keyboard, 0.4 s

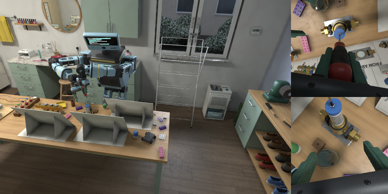R -586 892 1423, 39 82 -42, -75 1 -67, 90. L -512 766 1335, 0 100 -1, 82 0 -57, 29. Base. Camera 1057, 2 52 86, 100 -3 0

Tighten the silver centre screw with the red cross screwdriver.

L> r3 q3 x29
